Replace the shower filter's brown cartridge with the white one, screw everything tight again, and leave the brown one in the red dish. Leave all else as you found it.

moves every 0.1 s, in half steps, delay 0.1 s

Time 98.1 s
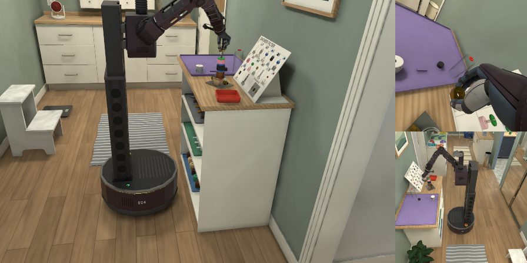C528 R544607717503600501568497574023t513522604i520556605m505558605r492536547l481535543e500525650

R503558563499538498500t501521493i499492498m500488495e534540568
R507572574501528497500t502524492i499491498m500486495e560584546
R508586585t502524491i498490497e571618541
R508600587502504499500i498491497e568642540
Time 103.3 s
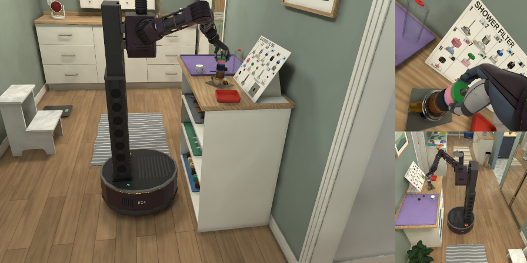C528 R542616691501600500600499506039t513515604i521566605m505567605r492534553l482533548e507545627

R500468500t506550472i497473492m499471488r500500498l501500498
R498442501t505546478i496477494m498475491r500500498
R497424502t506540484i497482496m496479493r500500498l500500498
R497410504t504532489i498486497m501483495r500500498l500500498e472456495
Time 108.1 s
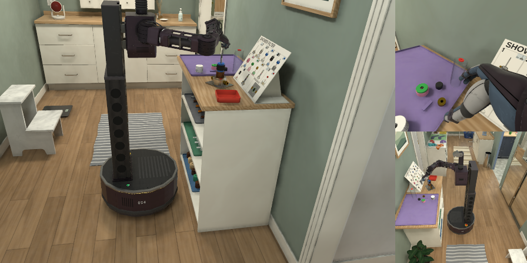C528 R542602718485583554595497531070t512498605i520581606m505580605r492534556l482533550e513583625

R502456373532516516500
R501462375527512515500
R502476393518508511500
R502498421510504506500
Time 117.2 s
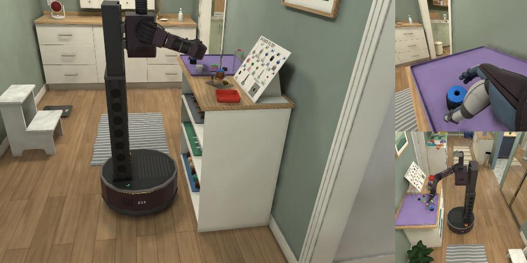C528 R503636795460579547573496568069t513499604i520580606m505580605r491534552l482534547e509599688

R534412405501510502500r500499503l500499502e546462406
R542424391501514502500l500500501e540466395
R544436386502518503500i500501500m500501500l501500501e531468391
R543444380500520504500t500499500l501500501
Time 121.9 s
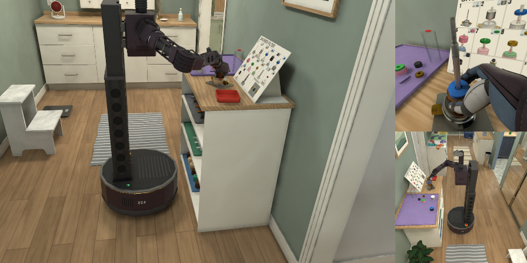C528 R542632691484575565597501523039t513515605i521566605m507568605r492534552l483533547e491594599

R499426498t504538484i497479495m498480494r500500498l500500498
R499404498t503531490i497484497m499484496r500500498
R499390498t501522494i498488498m500489497r500500498l500500498
R499382498t500514497i499492499m500493499r500501498
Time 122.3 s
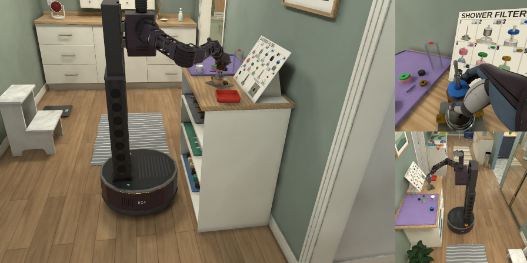C528 R542615691484575565597501523040t514515605i520567605m505568605r492534549l482533544e492586597

R502380499t500511498i499494499m500495499r500501498l500501498
R503382496l500501499
R502394492500502500500t501521496i499490499m500491498r500501499
R503428473500504500500t502534489i498484497m500485496r500501500l500501501
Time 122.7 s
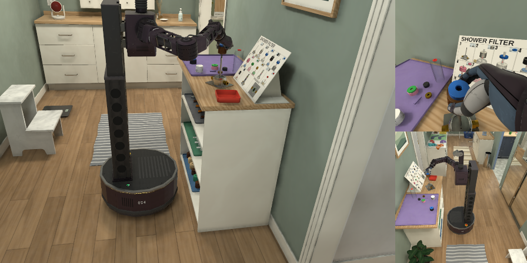C528 R543593690485575565597501523041t513513604i520567605m505568605r492535547l482534543e494579598

R506466449498508501500t505548477i498474494m499476492
R506508421498516501500t507552470i497470491m499472489
R506542405497526499500t507551471
R507566398497532499500t506548475i497472492m500474490l500500499
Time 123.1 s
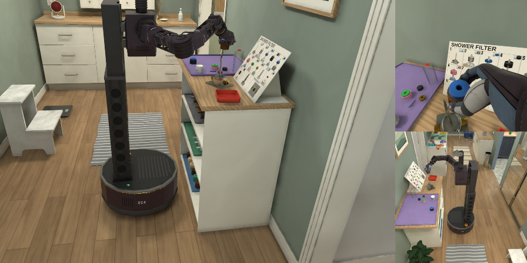C528 R545592675491575565599501512039t513516604i519567605m504568605r492536548l482535544e485577591

R507576402496534500500t504542481i498475494m501477493r500501499
R507584407496536500500t503535487i499480496m502481495
R507592409496536500500t502528491i499484497m501486496
R505596415496536500500t501519496i499489499m501490498
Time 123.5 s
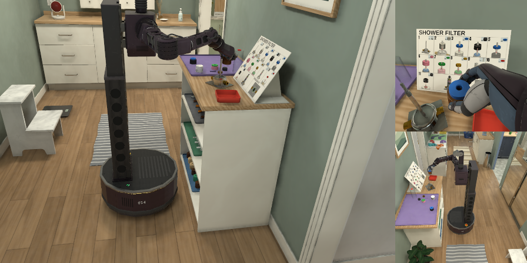C528 R547611653509577563599501485040t513515605i520567605m505568605r492537547l481535543e470577583

R503598423496534500500t500514497i499492499m500492498
R504596434497528499500t500511498i499493499m501494499
R505590444498518501500t500514498m500493499
R504570461498510501500t501523495i499489499m500489498r500499500
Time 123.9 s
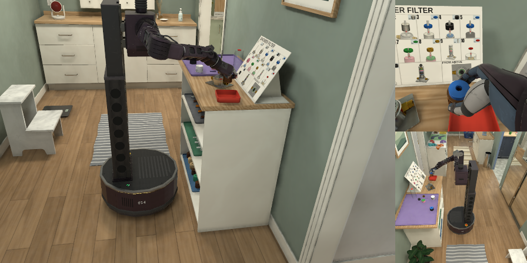C528 R548628641519578560595501469042t513513605i520566605m505568605r492537547l481535543e465577582

R502550478t504537487i498482496m499483495r500499501l501500501
R501524493t507550473i497473492m499474490
R500508500t507550474
R499500503t506547476m500475491r499500499
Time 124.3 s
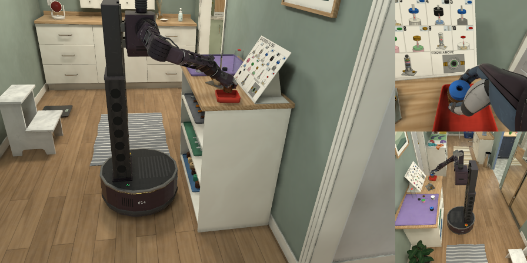C528 R549635637520578559595501467039t513515604i519566605m504568605r492536548l482535544e465578582

Rt505544480i498475494m501476492l500500499
Rt504538485i499479495m501480494
Rt503530490i499483497m500484496r500501499
Rt502522494i499488498m500488497
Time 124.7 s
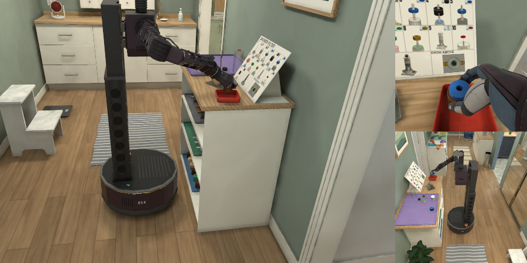C528 R549635637520578559595501467040t513515605i520566605m505568605r491536547l482535543e465578582

R501498502t501516497i499491499m500491499
Rt501513498i499493499m500493499
Rt501515498
R499498503t502523495i499490499m500490498
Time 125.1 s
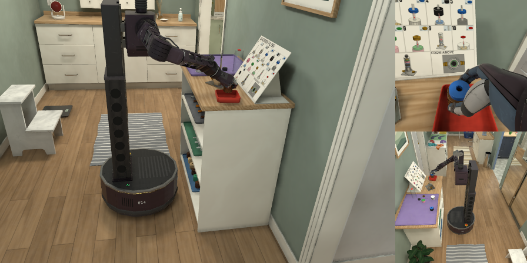C528 R549635637520578559595501467041t513513605i520566605m505568605r491536547l482535543e465578582

Rt503533490i498485497m500485496r500500501
Rt505544481i498477495m500478493
R501506502499502498500t505545480i498476494m500477492
R500520500496502497500t505544480
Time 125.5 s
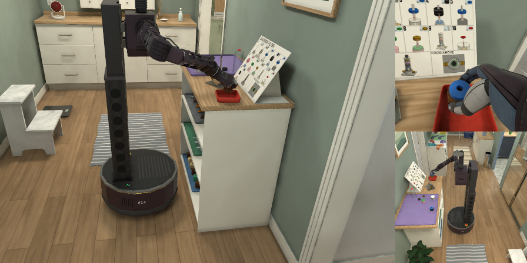C528 R549635638520578559594501467039t513515605i520566605m506568605r492536547l482535543e465578582

R500532500495500498500t505541483i497478495m499478493r500500499
R499538503493500499500t504535487i497481496m499482494
R500532504t503527492i497485497m499486496
R499522503t502520495i498489498m499489497
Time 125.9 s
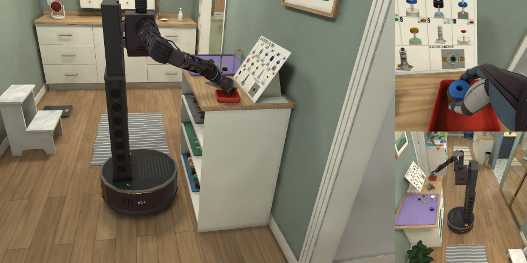C528 R549642637521580556594499467040t513515605i520566605m506568605r492536547l482535543e467581583

R499512503498498501500t501511498i499494499m500495499
R499506503498496501500t500501500i501500500m501500500
R499500503500496500500t500499500i501502500m501502500
Rt500497500i500504500m500504500
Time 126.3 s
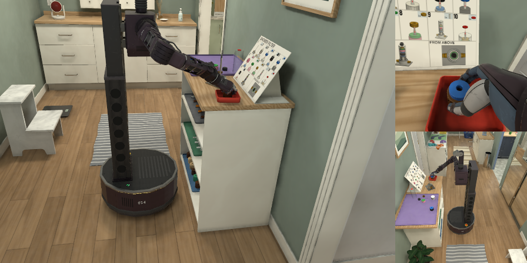C528 R549644638519580556595499469044t514512605i520568605m506569605r492536547l482535542e468582583

Rt500488499i500510500m500510500r500500501l500500501
Rt499483499i499515500m500516500r500497503l500499502
Rt499488499i500509500m500509500r500499504l501498505
Rt499496500i500502500m500501500r500497504l500499503
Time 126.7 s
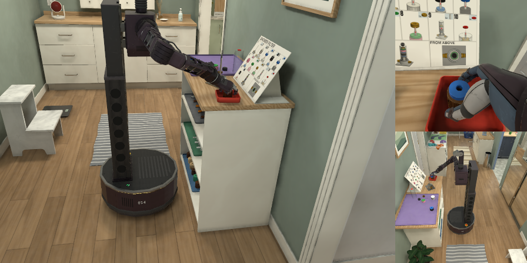C528 R549644638519580556595499469071t513498604i520581606m506583605r492534549l482534545e468581583

R501498502498500501500t500502500i500497500m499496500r500500505l500499502
R501494502494502501500l500500501
R502488503485504506500l500500501
R502486508468506513500m500499500r500500502l500500501
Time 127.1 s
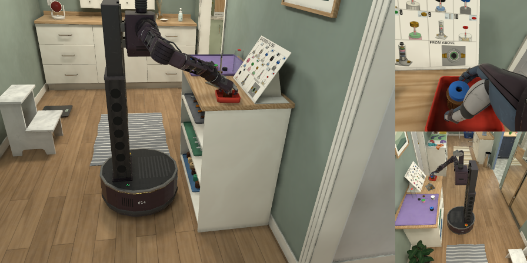C528 R550643637519583552595499467066t513500604i520578606m505579605r492534554l482533547e468581583

R502486512453508519500l500500501e541504516
R502486512444510522500l501500501
R503486510444512522500l501500501
R501488511448512522500l500500501
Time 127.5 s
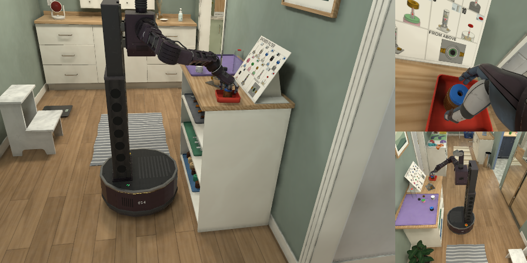C528 R550640638509598520592500461066t513500604i520578606m505578605r492534555l482533548e478583588

R502488508455510518500t500507501i500495500m500494500l500500502
R503492505472506511500t500514501i500489500m500488500
Rt500513500i500489500m500488500
Rt500509500i500489500m500488500
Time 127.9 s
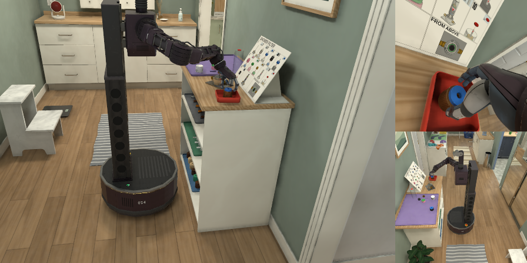C528 R550639637500600499590499457046t513511605i520569606m505569606r492534555l482533550e487585593

Rt500507500i500496500m500495500
R499498503t500502500i500495500m500495500
Rt500499499i500499499m500498499
Rt501521495i499488498m500488496r500500499l500500499
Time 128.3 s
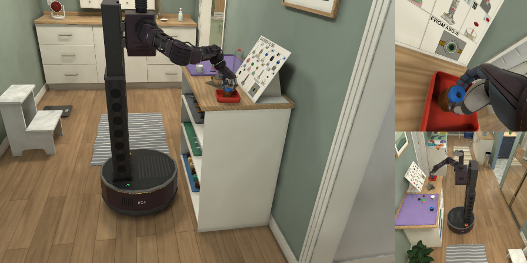C528 R550639638500600499590499457037t513514605i520563606m505564606r492534555l482533550e487585593

Rt504541483i498479494m499479491r500500497l500500498
Rt506551471i497473490m499473487l501500498
R497496502t505546476i497476492m499475489l501500498
R497486504t504541480i498477492m500476490r500500498l501501498e500480496
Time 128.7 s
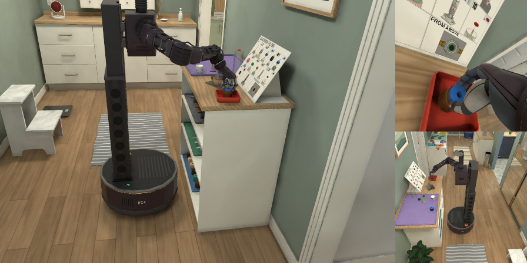C528 R550639638500600499590499457031t514518604i518561605m504562605r492534553l482533548e487585593

R493474508t503534486i500481494m501480493r500500498e507462501
R482470529t500526491i501485496m503484495r500500498l500500498e516442505
R465472547t499518495i500490498m502488497r500500498l500500498
R451474569t498510498i500495499m501493498r500500498e540416535
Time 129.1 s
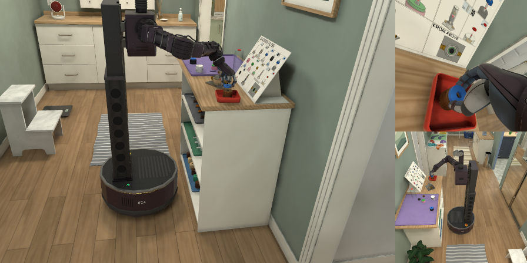C528 R546634642501600500590499457032t513516604i520560605m505562605r492534551l482534546e490575595

R437478588t498506499i499497500m500494499r500500498l500500498e557388565
R432482600t499506499m500495499r500501498e568382593
R431486605t500506499i499498500l500501499e568394618
R436488611t501511498i499496499m500494498e565414638
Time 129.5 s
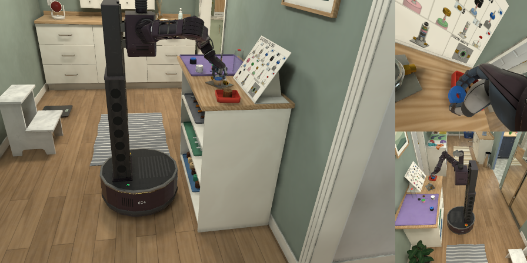C528 R534630661501600499590499457034t512514604i520560605m505562605r492534548l482534544e503554612

R441492616t502517497i499493499m500491498r499501500e555428655
R447496622501492502500t503525494i499489497m500487496e536430670
R451502626501478502500t504530491i499487496m499485495r500501499e513432674
R456502626500462500500t503527492r500501499l500500499e500454651
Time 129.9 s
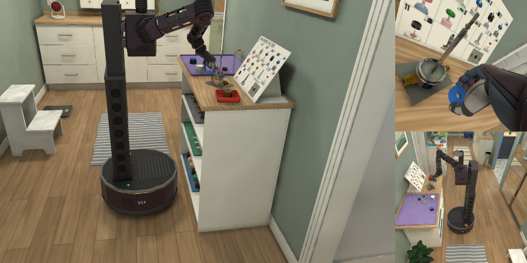C528 R523629684501600499593499462033t512515604i520559605m505562605r491535548l482535544e511540645

R460502625500444500500t503524494i498489498m499487496e501490605
R465502625501432502500t502521495i498491498m500488496
R467504626501424502500t502518496i498492498m501490497e507522553
R472504630501422502500t501513498i499494499m501493498e514538541
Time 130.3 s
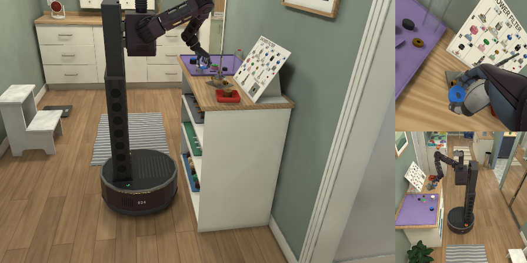C528 R517630709501600499600499504033t513515604i520560605m505561605r491536547l482535543e511539663

R477506634500422500500t501510498i499496499m501494498e523556528
R483504633502428499500t500508499i499497499m500495499e525570528
R490504629502440499500t500508499m500496499e518566536
R497504614503456501500t501512498i499495499m500494498r500500501l500500501e505546545
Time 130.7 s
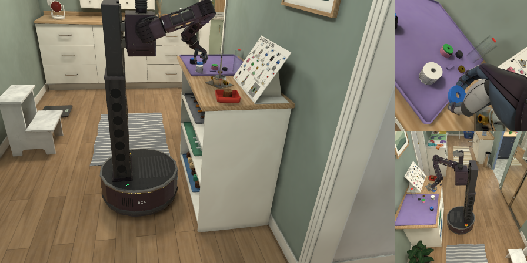C528 R513631736501600499587500550034t513514605i520560605m505562606r491536547l482535543e514551671

R500506590503474501500t501520496i499492498m500490497
R500504557502488499500t502528492i499488497m500487495
R501502527t502529492i499487497m500486496r500500499
R499500507t502525493i499489497m500487496l500500499
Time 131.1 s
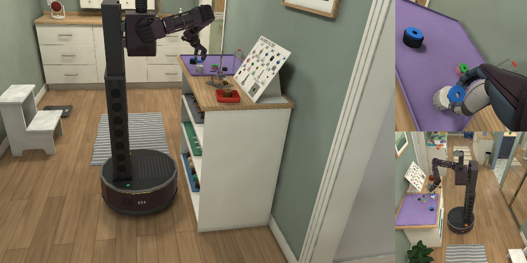C528 R513632749501600499580500560033t513516604i520560605m506561605r492536548l481535544e514555679

Rt501518496i499492498m500490497
R500500500502500499500t501515497i499493499m499491498
Rt500512498i499495499m499493498
Rt500511498i499496499m500494498
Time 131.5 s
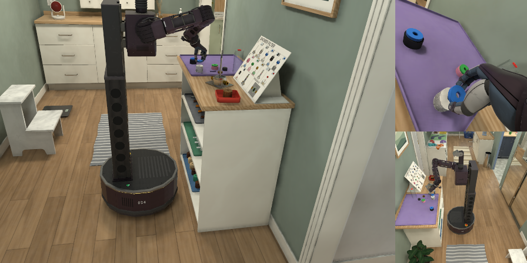C528 R513633750501600500580499560033t513515605i520560605m505562606r492536547l481535543e514555678

Rt500509498i499496499
hold
R497498499t501513498i499494499m500493498
R496500497t501520496i499492498m500490497
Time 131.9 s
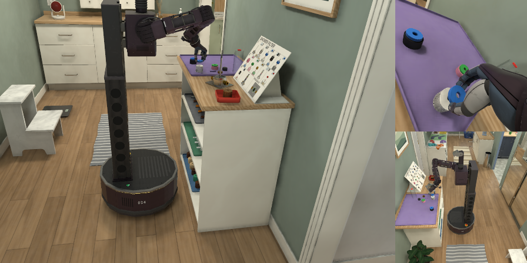C528 R513632749501600500580499560034t513514604i520560605m506562605r492536547l481535543e514555678

Rt502525494i499489498m499488497
Rm499488496
Rt502523495i499490498
Rt501519496i499491498m500489497
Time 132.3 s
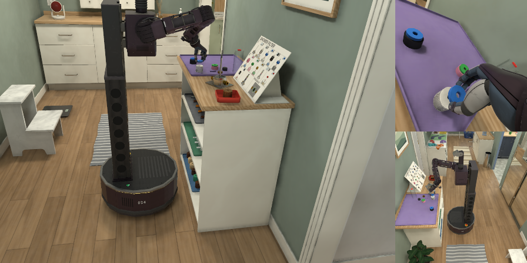C528 R513633749501600500580499560033t513515604i520560605m505561605r492536547l481535543e514555678

R498500501t501515497i499493499m500491498
R500514504t500512498i499495499m501493498
R501530506t500509498i499496499m500494498e505534509
R500534504t500507499i499496499m500495499e507542505
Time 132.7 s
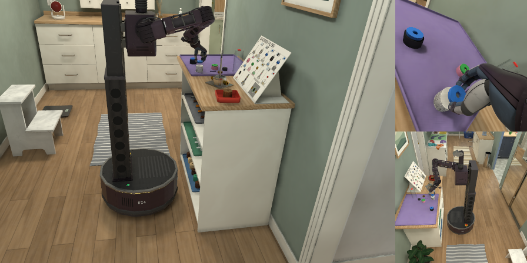C528 R513635750501600500580499560034t513515605i520560605m505562606r492536547l481535543e514558679

R498524501t500506499i499497499m500496499e509534495
R497510499499498498500t500503500i500499500m500499500e506522494
R498502501499496498500t501500500i500501500m500501500e502510499
R497500502500496500500t500498500i500503500m500503500
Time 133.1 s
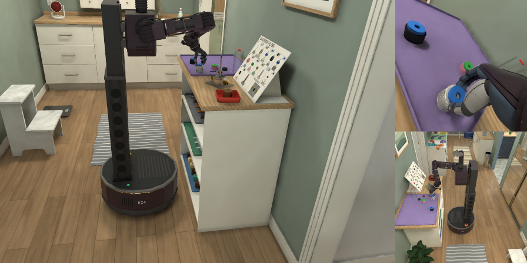C528 R513638750502600500579499561036t513513605i520561605m505562606r492536547l481535543e515563678

Rt500496500i500505500m500505500
Rt499486499i500517500m500516499r500498502l501499502
Rt499485500i500517500m500522499r500498505l501499505
Rt500489500m500514500r500498505l501499503
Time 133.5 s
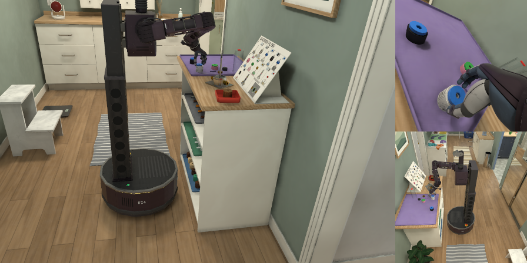C528 R513639750501600500579499562060t513502604i520575606m505576605r492534549l482534545e516563678

Rt500496500m500505500r500500503
R500502500507500505500m500498500r500500502l500500501
R501508497520502516500r500500502
R503512494535504526500
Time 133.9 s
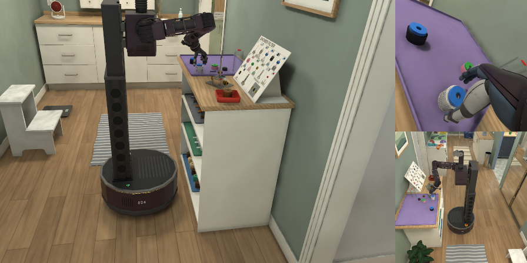C528 R513639750497600506579499561069t513499605i520580605m505581605r492534553l482533547e517565675

R505512488546506534500r500500502l500500501
R505512488551508538500r500500502l500500501
R504514491552508540500l500500501e502590401
R503516494548506537500l500500501e492582420
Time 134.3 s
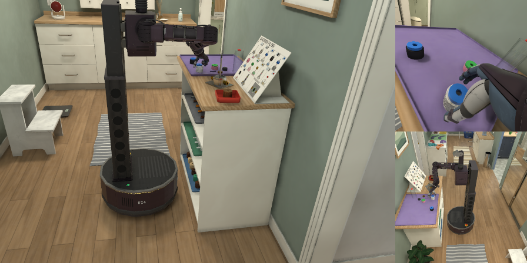C528 R513642749474589538582500557069t513499605i520580605m505580605r492534555l482533548e519581656

R502516495539504529500l500500501
R503512496526504518500t500511500i500489500m500489500l501499502
R502508499512502509500t500512500i500487500m500488500
Rt500511500i500488500m500488500
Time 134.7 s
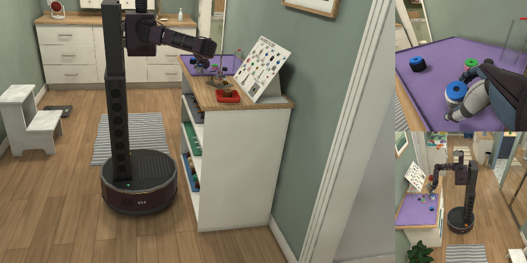C528 R514644749463575555583501555054t513506605i520572605m505572605r492534555l482533550e517591647

Rt500510500i500488500m500488500
Rt500511500i500490500m500489500
Rt500508499i500497499m500497499
Rt502532492i499487497m500489496r500500498l500500498
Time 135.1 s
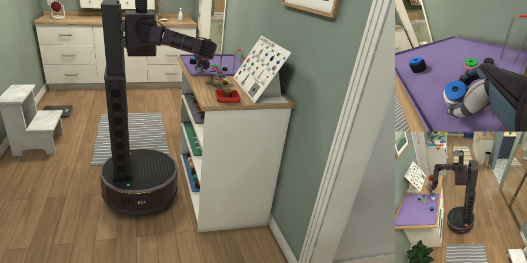C528 R514644749462575555583501555043t513509605i520565606m505565606r492534555l482532550e517591647

Rt506551477i497477493m499479491
R498494501t507555470i497471490m499473488r500500497l501500498
R497482499t508555468i497468489m499471487l501500498
R502466492i497466488m500469486r500500498
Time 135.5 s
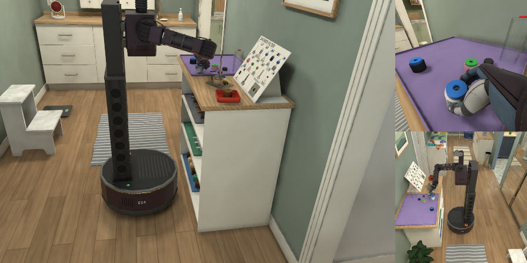C528 R514643749463575555583501555039t513513605i522566605m503565605r492533553l483533548e518590646

R508450477500502500500r500500498l500500498
R518434458500506500500t509553469i489470489m502472487r500500498l500500498
R528418439499510498500t511548476i489473491m498475490r500500498
R535410428499512498500t513542482i490477493m499479492r500500498l500500498
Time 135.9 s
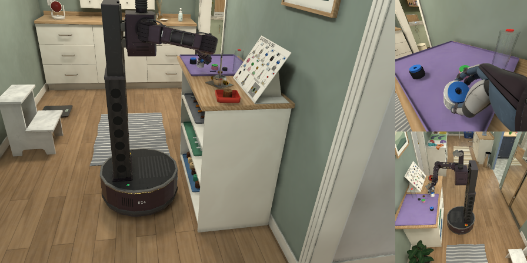C528 R517630741465575556585501552036t507515604i525564605m500562605r492533551l483533546e517580638

R538408421497516499500t512534488i492479494m505486495r500500498e476406424
R536412418497518499500t502513495i499487497m501492499r500500498l500501498e466410423
R536414416497520499500t497502502i501495501m500501504r500501498e456418421
R536414413497520499500t495495503i501499502m500504504r500501498l500501498e446424420
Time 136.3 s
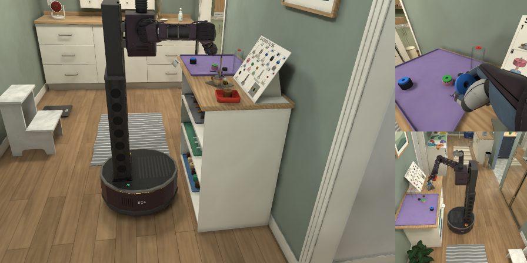C528 R526612724473576559591500541001t513534600i519550603m505544600r492533548l482533544e511563622

R539414410498520501500t498490504i501504503m500510505r500501498e437430425
R543416409497518499500t501491503r499502500l500501500
R548420409497518499500t501493502r499501503l500500503
R548434414497516499500r500500505l500500504
